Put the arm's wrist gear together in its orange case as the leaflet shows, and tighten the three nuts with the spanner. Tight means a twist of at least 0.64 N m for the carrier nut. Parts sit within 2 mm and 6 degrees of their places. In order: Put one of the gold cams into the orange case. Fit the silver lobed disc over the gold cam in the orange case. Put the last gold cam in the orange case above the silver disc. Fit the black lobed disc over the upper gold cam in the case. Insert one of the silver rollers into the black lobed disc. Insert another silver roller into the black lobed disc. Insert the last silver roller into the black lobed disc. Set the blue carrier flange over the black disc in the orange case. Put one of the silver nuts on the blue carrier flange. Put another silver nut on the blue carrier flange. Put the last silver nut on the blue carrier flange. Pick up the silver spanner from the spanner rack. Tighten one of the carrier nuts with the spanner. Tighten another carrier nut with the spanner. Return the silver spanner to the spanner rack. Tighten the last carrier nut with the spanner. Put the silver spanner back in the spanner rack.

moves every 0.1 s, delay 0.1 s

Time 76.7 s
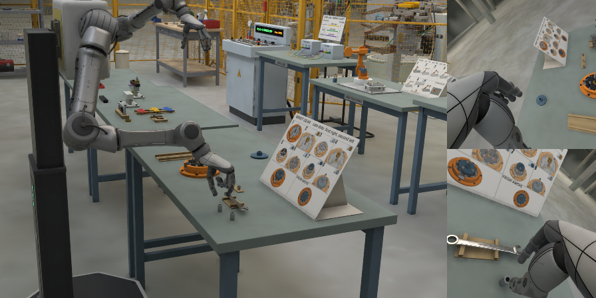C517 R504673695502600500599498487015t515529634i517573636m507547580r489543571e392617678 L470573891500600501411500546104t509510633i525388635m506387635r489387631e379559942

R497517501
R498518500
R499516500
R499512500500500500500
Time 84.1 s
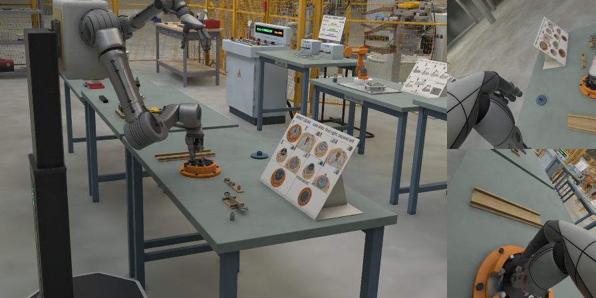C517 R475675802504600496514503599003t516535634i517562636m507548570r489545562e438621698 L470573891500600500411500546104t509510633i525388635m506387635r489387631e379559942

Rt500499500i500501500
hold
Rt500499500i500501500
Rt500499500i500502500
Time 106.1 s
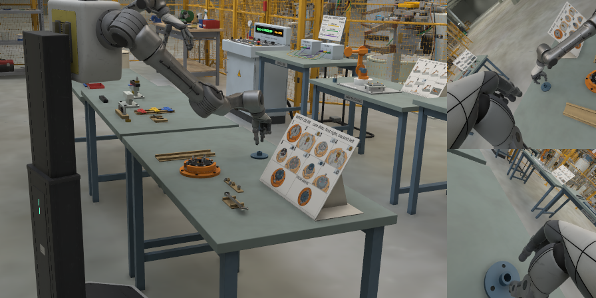C517 R546672857500600501550499587022t514524634i516577636m507547580r489543571e487607760 L450573895500600500402500522104t509510633i525388635m506387635r489387631e348558921

hold
hold
hold
R499506500
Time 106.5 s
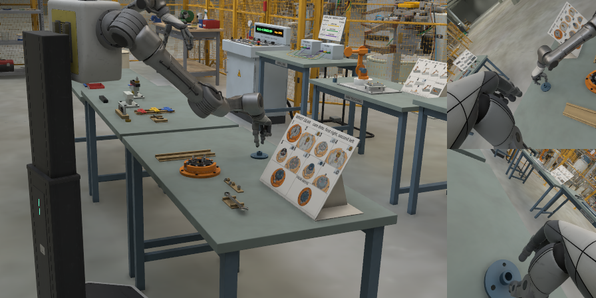C517 R546673857501600501550498587022t514524634i516577636m507547580r489543571e487607761 L450573895500600500402500522104t509510633i525388635m506387635r489387631e348559921

R500513500
R500517499
R500517499
R499515499
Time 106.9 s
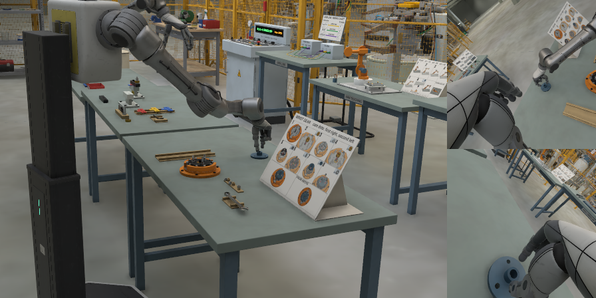C517 R546680857501600501550499587022t514524634i516577636m507547580r489543571e485607764 L450573895500600500402500522104t509510633i525388635m506387635r489387631e348559921

R499511498
R499505497
hold
R499499498
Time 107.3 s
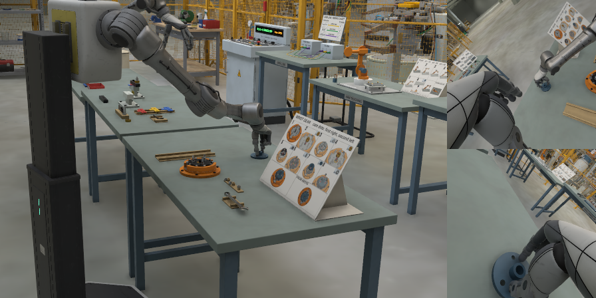C517 R546683857501600501550498587022t514524634i516577636m507547580r489543571e484607766 L450573895500600500402500522104t509510633i525388635m506387635r489387631e348559921

hold
Rt501502500i500498500
Rt501505500i500494500
hold
Rt501504500i500494500
Rt501504500i500494500
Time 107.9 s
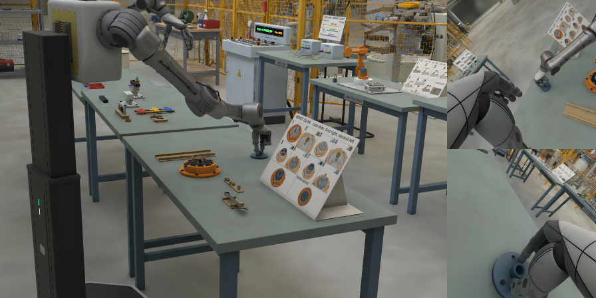C517 R546683857501600501550498587014t515529634i517572636m507547580r489543571e484607766 L450573895500600500402500522104t509510633i525388635m506387635r489387631e348559921

Ri500494500
Rt500504500i500494500
Rt500499500i500498499
Rt500506499i501492498m500500499r500500499
Rt501513496i502486495m500500496r500500497
Rt502518495i503483494
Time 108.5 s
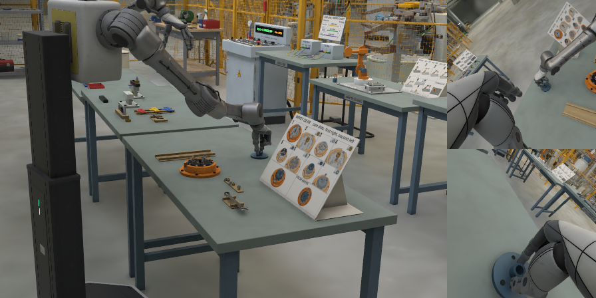C517 R546683857501600501550498587010t515531634i517566636m507547579r489543570e484607766 L450573895500600500402500522104t509510633i525388635m506387635r489387631e348559921

Rt502517495r500500497
Rt501517495i503483494m500500497r500500497
Rt501517495m500500497r500500497
Rt501517495m500500497r500500497
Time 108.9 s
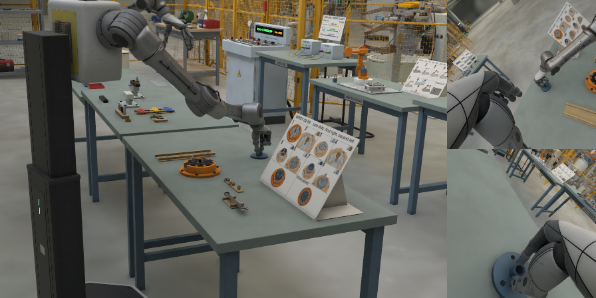C517 R546683857501600501550498587009t515532634i517566635m507547576r489543567e484607766 L450573895500600500402500522104t509510633i525388635m506387635r489387631e348559921

Rt501517495m500500497r500501497
Rt501517495m500500497r500501497
Rt501517495m500500497r500501497
R498498498t501517495m500500497
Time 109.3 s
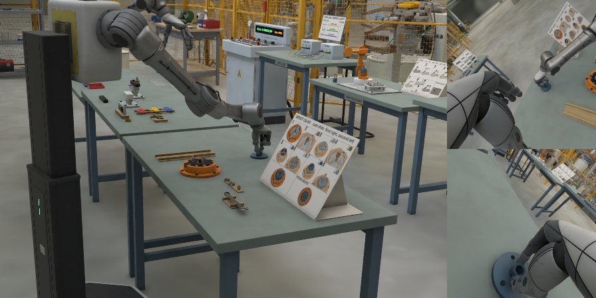C517 R546683857501600501550498587009t515531634i517566635m507548572r489544563e484607766 L450573895500600500402500522104t509510633i525388635m506387635r489387631e348559921

Rt501517495m500500497r500501498
Rt501517495m500501497
Rt501517495r500502499
Rt501517495
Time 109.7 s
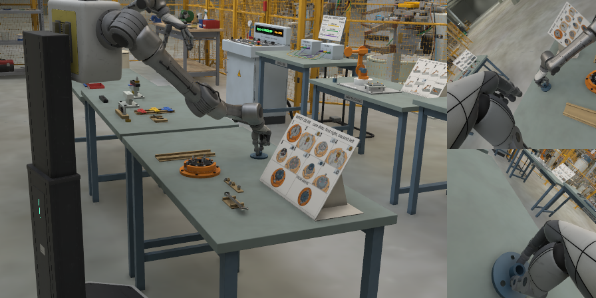C517 R546683857501600501550498587009t515532634i517566635m507548568r489545561e484607766 L450573895500600500402500522104t509510633i525388635m506387635r489387631e348559921

R499493499t501517495
R499483498t501517495
R499475498501498500500t501518495
R497471496500496500500t501518495
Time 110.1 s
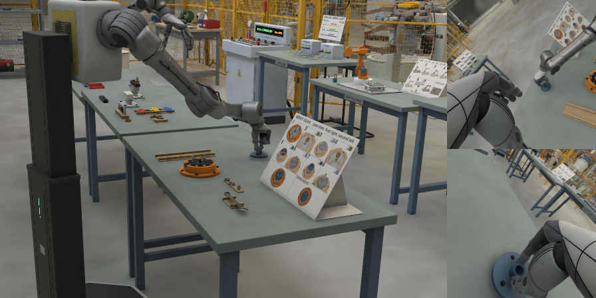C517 R546678857501600502549498587009t515531634i517565635m507549568r489547560e485608762 L450573895500600500402500522104t509510633i525388635m506387635r489387631e348559921

R491471491500491501500t501518495
R482473483500485501500t501518495
R473477475500481500500t502518495
R466481468500477501500t502518495
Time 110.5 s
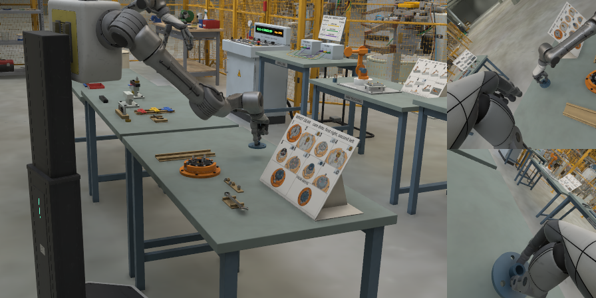C517 R540668853502600502535498594009t515532634i517566635m507549568r489547560e490608748 L450573895500600500402500522104t509510633i525388635m506387635r489387631e348559921

R461484465500475501500t502518495e514493454
R460487464500475501500t502518495
R460491463499475502500t502518495
R459493464499475502500t502518495
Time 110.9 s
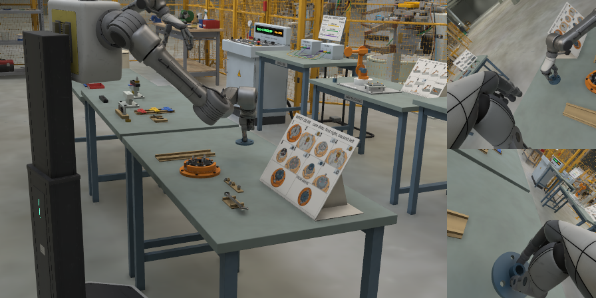C517 R524662838502600502500498600009t515532634i517566635m507549568r489547560e494606728 L450573895500600500402500522104t509510633i525388635m506387635r489387631e348559921

R459494464500475502500t502518495
R459496464500475502500t502518495
R459497463499475502500t502518495
R459498463499475501500t502518495
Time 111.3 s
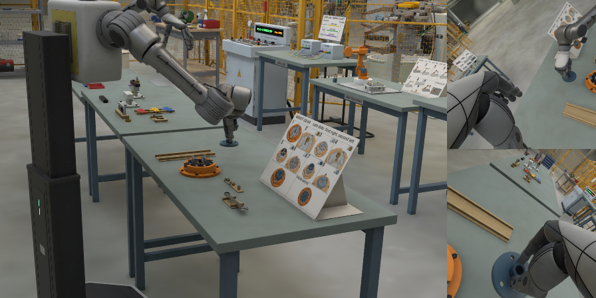C517 R507661823501600502464498593009t515532634i517566635m507549568r489547560e496601713 L451573895500600500402500522104t509510633i525388635m506387635r489387631e349559921

R459500464499475501500t502518494
R460502464499476502500t502518494
R463503468500478502500t502518495
R468506472499483501500t502517495
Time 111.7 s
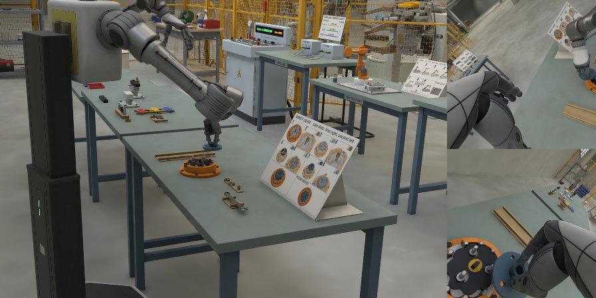C517 R490661808500600502433498575009t515532634i517566635m507549568r489547560e496597704 L451573895500600500402500522104t509510633i525388635m506387635r489387631e349559921

R477507480499489501500t502518495
R487508489t502518495
R494506495t502518495
R498503498t502518495
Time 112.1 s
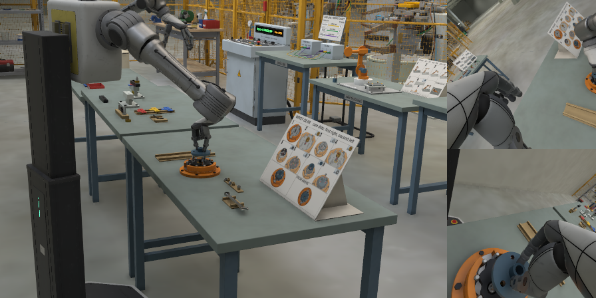C517 R481665801499600502424498565009t515532634i517566635m507549568r489547560e494598701 L450573895500600501402500522104t509510633i525388635m506387635r489387631e349559921

Rt502518495
Rt502518495
Rt502518495
Rt502518495i502484495
Rt502518495
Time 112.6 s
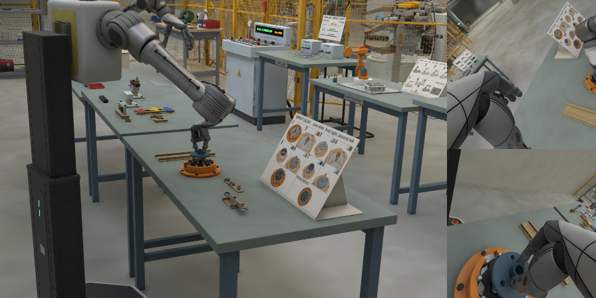C517 R481665801499600501424498565009t515532634i517566635m507549568r489547560e494598701 L451573895500600501402500522104t509510633i525388635m506387635r489387631e349559921

R500499500t502518494
Rt502517495i503483494
Rt502517495
Rt502516495i503482494
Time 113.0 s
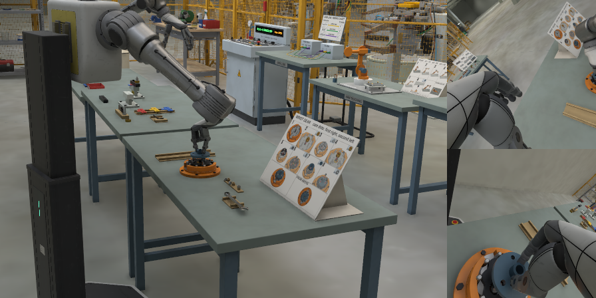C517 R482666801499600501424498565009t516532634i517566636m507549568r489547560e494598701 L451573895500600501402500522104t509510633i525388635m506387635r489387631e349559921

Rt502517495
Rt502517495
R499499499500499501500t502517495
R499500499t502517495
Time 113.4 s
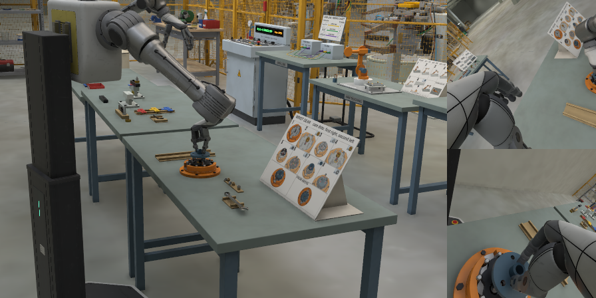C517 R481666801499600501424498565009t516532634i517566636m507549568r489547560e494598701 L451573895500600501402500522104t509510633i525388635m506387635r489387631e349559921

R499505500500499501500t502517495
R499510500t502517495
R499511499t502517495
R499510499t502517495
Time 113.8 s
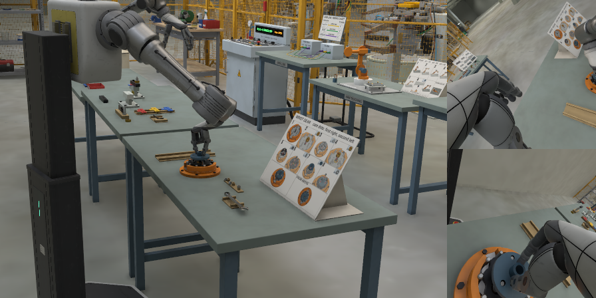C517 R482669801497600501423497564009t516532634i517566636m507549568r489547560e494600703 L451573895500600501402500522104t509510633i525388635m506387635r489387631e349559921

R499505499t502517495
Rt502517495
Rt502517495
Rt502517495
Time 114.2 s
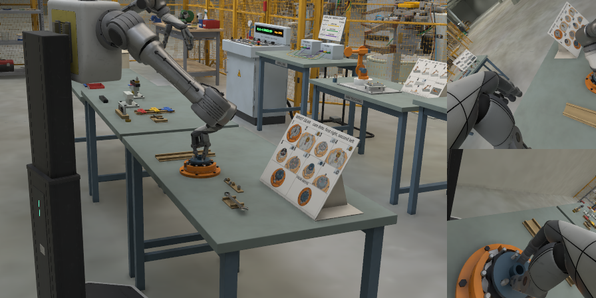C517 R481672801497600501423497564010t515531634i517567636m507549568r489547560e493600703 L451573895500600501402500522104t509510633i525388635m506387635r489387631e349559921

R499499500t501513496i502487496
Rt500504499i500495499
Rt500499500i500501500
hold
R500499499i500501500
Rt500500499i500501500
Rt500498500i500503500
Rt499494500i500508499m500499503r500499503
Ri499506499m500499505r500499506
Rt500497500m500499509
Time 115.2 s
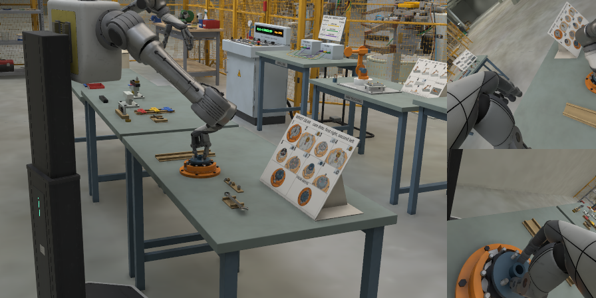C517 R482672801497600501423497564017t515527634i517573636m507548569r489546562e493600703 L451573895500600500402500522104t509510633i525388635m506387635r489387631e349559921

R499499499t500501500m500499508r500499506
R499495499m500498505r500498505
R499490499i500499500m500500502r500498504
R499487499m500500502
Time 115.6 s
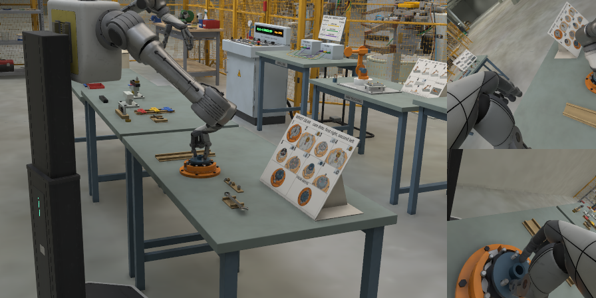C517 R482670801497600501423497564018t515526634i516575635m507546578r489544570e494599702 L451573895500600500402500522104t509510633i525388635m506387635r489387631e349559921

R499487499r500500501
R499492500m500501502
hold
hold
